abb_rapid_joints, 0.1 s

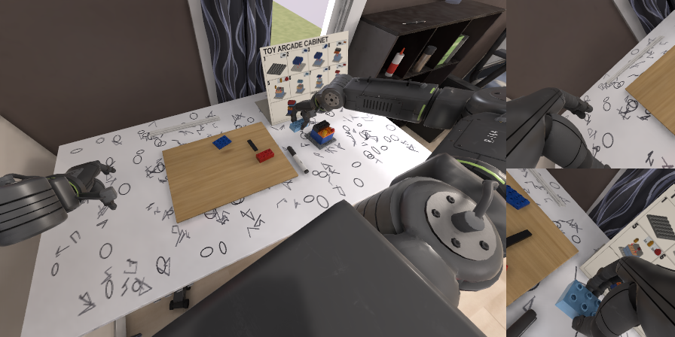R joints 100 91 -116 103 74 -39 20, 468 -474 818, -2 0 -100, 100 -1 -2, 25, tips 13 20 104, 19 58 105, 7 58 105, -8 34 48, -18 34 44. L joints 108 50 -116 133 41 -65 90, 478 121 904, 17 -3 -99, -97 17 -17, 81, tips 12 8 104, 20 -86 105, 5 -87 105, -9 -34 55, -18 -33 50. Torso joints 628. Base. Head -33 55. Camera 113 -41 1288, 48 -32 -82, -55 -84 0
T_ROB_R: MoveAbsJ [99.5,91.1,-116.0,102.9,74.0,-39.1,20.1], vmax, fine, tool0;
T_ROB_R: g_MoveTo 25.0;
T_ROB_R: Set_thumb [13.1,20.1,104.1];
T_ROB_R: Set_index [19.0,57.8,105.0];
T_ROB_R: Set_middle [6.6,57.7,105.0];
T_ROB_R: Set_ring [-8.3,34.4,47.8];
T_ROB_R: Set_little [-18.0,33.7,43.6];
T_ROB_L: MoveAbsJ [108.2,49.8,-115.8,133.5,40.9,-65.1,89.8], vmax, fine, tool0;
T_ROB_L: g_MoveTo 80.6;
T_ROB_L: Set_thumb [12.5,7.7,104.1];
T_ROB_L: Set_index [20.2,-86.2,105.3];
T_ROB_L: Set_middle [5.1,-86.6,105.5];
T_ROB_L: Set_ring [-8.6,-33.8,55.3];
T_ROB_L: Set_little [-18.2,-33.2,50.0];
Set_torso [628.0];
Set_base [0.0,0.0,0.0];
Set_head [-33.1,54.6];

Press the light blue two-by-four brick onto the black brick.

T_ROB_R: MoveAbsJ [99.0,93.2,-114.5,94.6,86.2,-38.5,3.7], vmax, fine, tool0;
T_ROB_R: g_MoveTo 10.5;
T_ROB_R: Set_thumb [17.6,58.0,85.4];
T_ROB_R: Set_index [17.1,37.0,97.1];
T_ROB_R: Set_middle [4.4,37.0,95.1];
T_ROB_R: Set_ring [-8.3,34.5,47.5];
T_ROB_R: Set_little [-17.7,33.7,43.6];
T_ROB_L: Set_thumb [12.5,7.9,104.5];
T_ROB_L: Set_index [20.1,-85.4,105.5];
T_ROB_L: Set_middle [5.1,-87.0,105.4];
T_ROB_L: Set_ring [-8.6,-34.0,55.1];
T_ROB_L: Set_little [-18.1,-33.2,50.1];
Set_base [-0.1,0.0,0.0];
